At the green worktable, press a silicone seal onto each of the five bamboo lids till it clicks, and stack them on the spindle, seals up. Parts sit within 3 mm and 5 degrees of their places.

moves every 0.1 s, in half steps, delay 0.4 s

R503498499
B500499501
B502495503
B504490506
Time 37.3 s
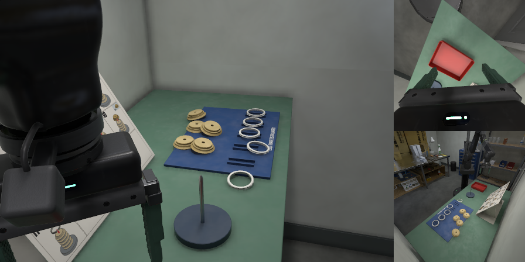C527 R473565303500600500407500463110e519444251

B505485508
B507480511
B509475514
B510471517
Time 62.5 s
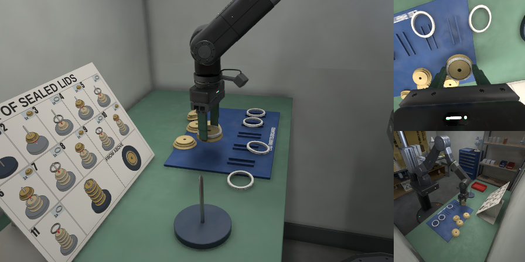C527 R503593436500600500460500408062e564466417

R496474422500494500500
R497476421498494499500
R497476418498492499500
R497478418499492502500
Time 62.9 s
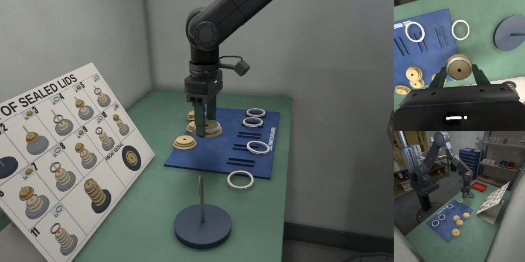C527 R502586421499600500464499407062e568462408

R497482418499494502500
R496488415499494502500
R494496414498494499500
R494502419498494499500
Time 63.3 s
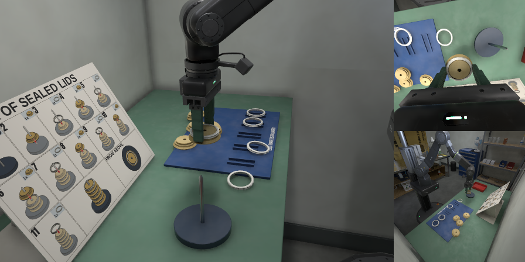C527 R500580403500600499469499405062e571461399

R495508436499494502500
R499508457499496502500
R499510478
R500512493500498500500
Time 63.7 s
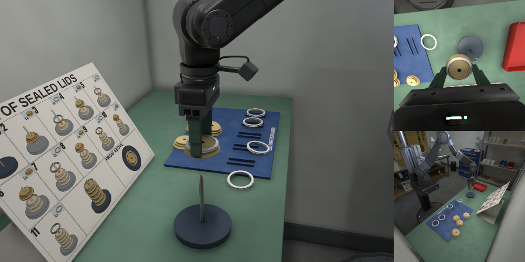C527 R499579384500600499473499404062e571463390

R501508498
R504504500
hold
hold
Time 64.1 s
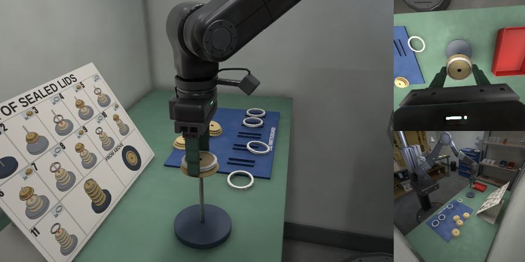C527 R498582375499600499476499403062e570465386

hold
hold
hold
R501496503
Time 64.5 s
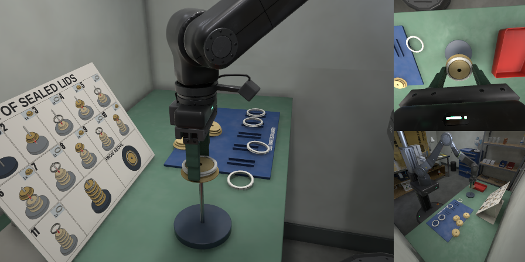C527 R498583375499600499477499403062e570466386

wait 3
R503500502
R507502504
R509502505
R507502504
R504506500
R503508499
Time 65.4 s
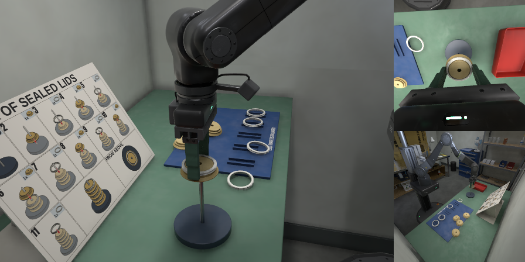C527 R498583376499600499477499403062e570465386

R502506501
R503504502
R503504502
R502504501
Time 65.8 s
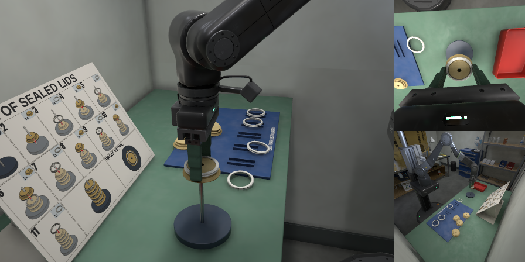C527 R499584376499600499477499403062e569466386

R502506501
R503506499
R504506500
R503508502
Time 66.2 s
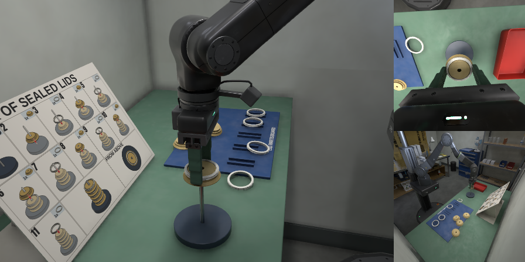C527 R499586376499600499477499403062e569466386

R503508502
R503508502
R504508500
R504508500
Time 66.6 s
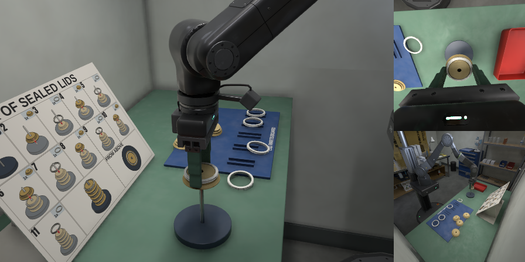C527 R498587376499600499477499403062e568467385

R506510501
R505510503
R502498501500500500500
R503492502
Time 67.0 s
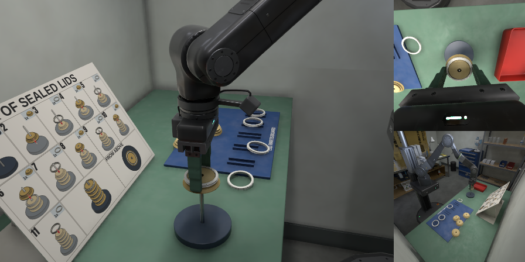C527 R498590376499600499477499403062e567468385

hold
hold
hold
hold
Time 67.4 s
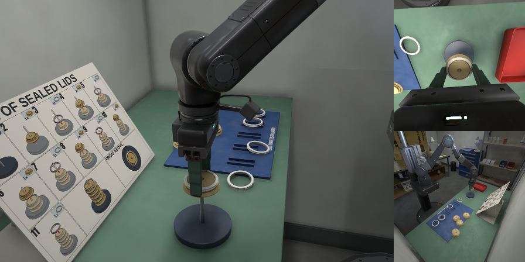C527 R498591376499600499477499403062e567469385

hold
R505500503
R503506502
R503510502
R504510500
R503510499
R502512501
R502510501
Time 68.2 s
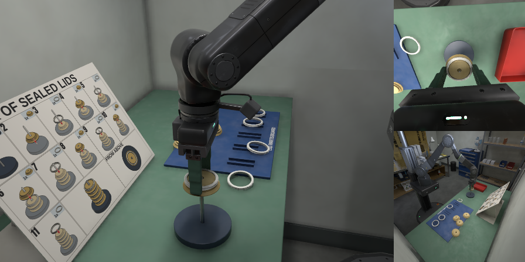C527 R498592376499600499477499403062e566469385

R504508500
R504508500
R504510500
R504510500
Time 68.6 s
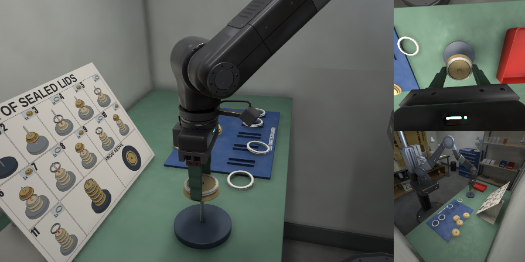C527 R498594376499600499477499403062e565471384

R506510501
R503510502
R504510500
R503508502
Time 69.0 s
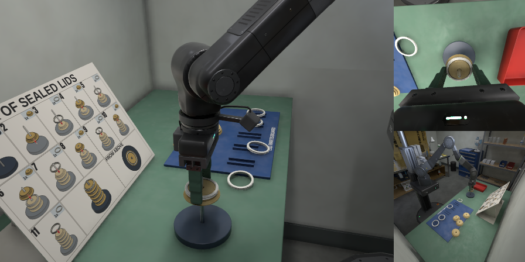C527 R498596376499600499477499403062e564472384

R503508502
R503510502
R503510502
R503510502
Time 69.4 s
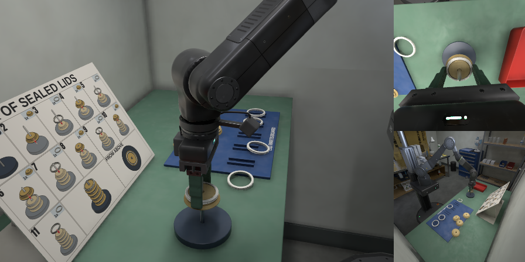C527 R498599376499600499477499403062e563473384

R503510502
R502510501
R503510499
R502508501
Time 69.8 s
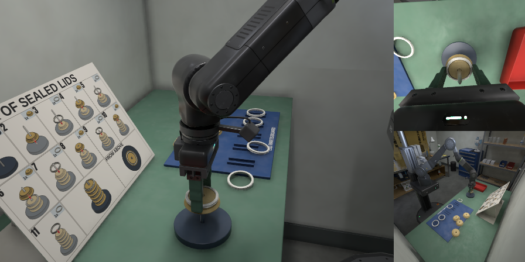C527 R498602376499600499477499403062e562475383

R502508501
R502508501
R502508501
R502508501
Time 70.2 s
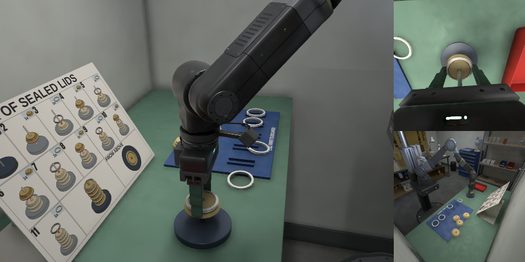C527 R498604376499600499477499403062e561476383

R502506501
R502504501
hold
hold
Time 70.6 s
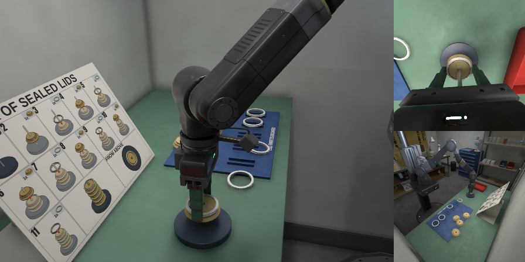C527 R498606376499600499477499403062e560478382

R503498502498500499515
R503498502498500499514
R502498501500500500500
hold
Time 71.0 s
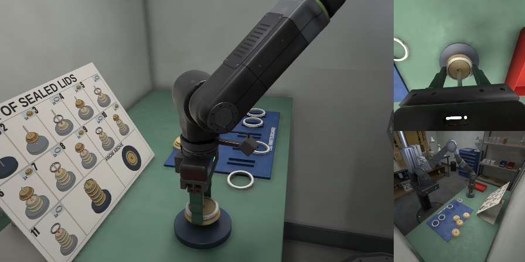C527 R498607376499600499477499403062e559478382

hold
hold
hold
hold
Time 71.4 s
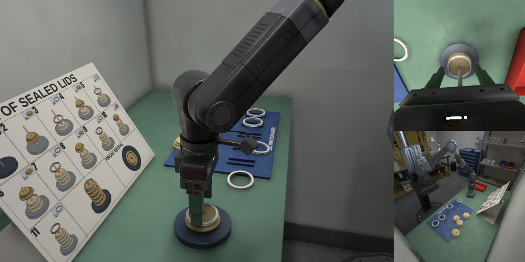C527 R498607376499600498477498403077e559478382

R503496499
R503492499
R502486501
R503478502
R504468500
R504460500
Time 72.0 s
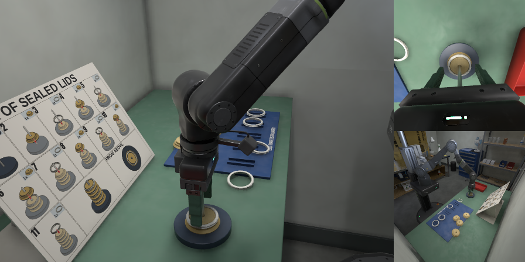C527 R498607376499600498477498403076e560478382

R502452501
R502446501
R502440501
R502440501
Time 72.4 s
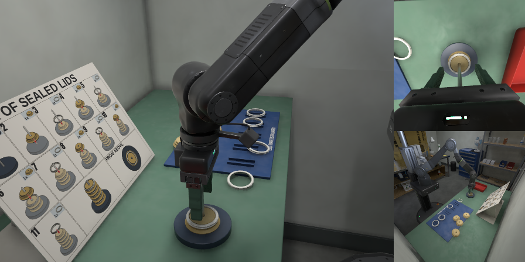C527 R499602376499600498477498403076e563474383

R505442508
R511448516500502500500
R523468528503512499500
R531488541504524500500
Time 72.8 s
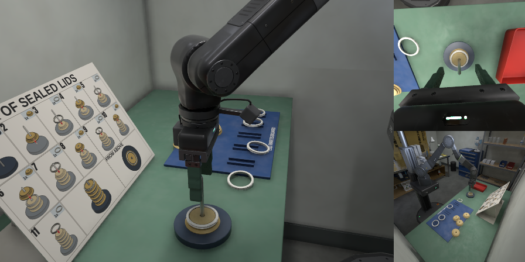C527 R499589376499600498477498403076e568467385

R533502549504528500500
R534510552504528500500
R534514552506530501500
R536516553507530500500
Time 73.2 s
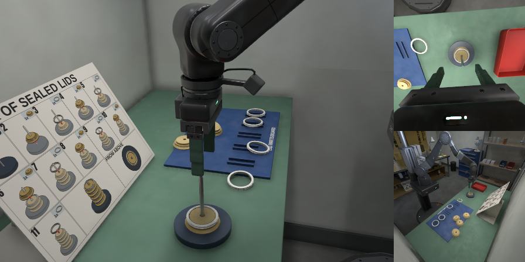C527 R502581380499600500470500405076e573461389

R535516554506528499500
R533516553504528500500
R532516551506530501500
R530520547506530501500
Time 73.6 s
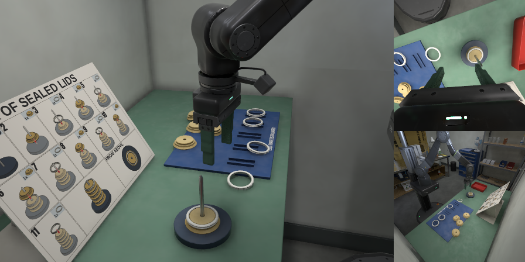C527 R509583391499600504449503414076e575459393

R525532539504530500500
R522544533506528499500
R519548523506528499500
R516548519506528501500
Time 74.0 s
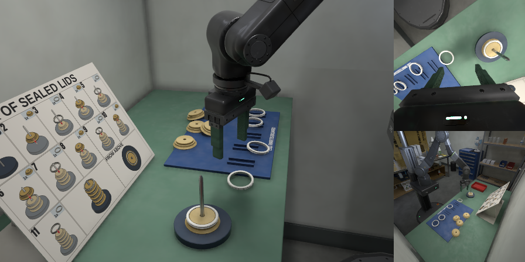C527 R516588402501600508431506428076e575458397

R513548520505526503500
R513548520503520502500
R510550518503510499500
R508552514
